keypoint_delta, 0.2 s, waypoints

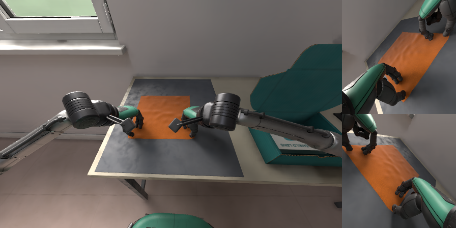R 65 379 262, 1 100 -2, -30 2 95, 26, tips 15 27 124, 24 68 126, 7 69 126, -10 40 66, -21 39 60. L -144 380 267, -1 100 -2, -38 -2 -92, 25, tips 15 -27 124, 23 -69 125, 6 -67 125, -10 -40 66, -21 -39 60. Base. Head 3 34. Camera 395, -1 74 67, 100 1 0

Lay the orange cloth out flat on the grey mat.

R500504501498500505504501487t500505500i500493500m500494500r500500500l500500500 L501504501500500503495501489t500496500i500505500m500504500r500500500l500500500 B500500500 E501500
